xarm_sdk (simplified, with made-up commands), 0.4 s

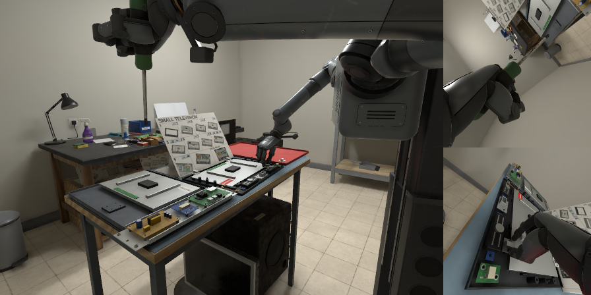R 399 -349 34, 15 3 -99, 53 84 10, 7, tips 17 29 124, 25 63 125, 6 44 75, -13 40 67. L 514 492 454, 88 45 -12, -44 89 13, 0, tips 23 -35 94, 25 -44 66, 6 -38 66, -13 -38 60. Base. Camera 195 796 370, 34 -91 -22, -94 -35 -1
right.set_servo_cartesian([398.5, -348.9, 33.7, 174.0, 6.6, 147.1])
right.set_gripper_position(65)
right.move_thumb(16.9, 29.3, 123.8)
right.move_index(24.9, 62.5, 125.1)
right.move_middle(5.6, 43.6, 74.9)
right.move_ring(-13.1, 40.2, 67.1)
left.set_servo_cartesian([514.1, 492.3, 453.5, 133.5, 79.6, 160.2])
left.set_gripper_position(0)
left.move_thumb(22.9, -35.4, 93.6)
left.move_index(24.9, -44.2, 66.0)
left.move_middle(5.6, -38.4, 65.6)
left.move_ring(-13.0, -37.9, 59.5)
base.move(0.0, 0.0, 0.0)

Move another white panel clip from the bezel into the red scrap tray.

right.set_servo_cartesian([398.3, -348.7, 31.4, 174.0, 6.6, 147.1])
right.set_gripper_position(38)
right.move_thumb(16.7, 33.6, 123.7)
right.move_index(24.9, 59.5, 125.1)
right.move_middle(5.6, 43.6, 75.0)
right.move_ring(-13.1, 40.2, 67.2)
left.set_servo_cartesian([514.0, 492.2, 453.6, 133.8, 79.5, 160.5])
left.move_thumb(22.7, -36.1, 93.7)
left.move_index(24.8, -45.1, 63.9)
left.move_middle(5.6, -37.4, 59.6)
left.move_ring(-13.3, -37.8, 59.5)
